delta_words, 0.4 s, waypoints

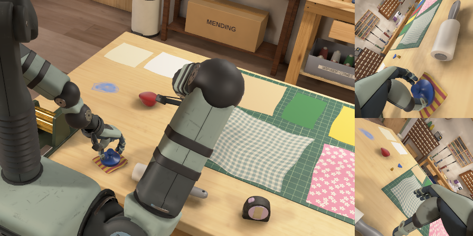R 124 759 943, 0 100 0, 44 0 90, 81, tips 13 -10 103, 18 89 104, 3 90 105, -11 90 102. L -111 931 1007, 0 100 -1, -74 0 -67, 43, tips 12 -11 104, 20 -66 105, 5 -67 105, -8 -34 55. Camera 967, 6 61 79, 100 -9 0

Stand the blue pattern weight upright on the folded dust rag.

R right 0 L up 26 open 10t500506500i500493500m500493500r500500500
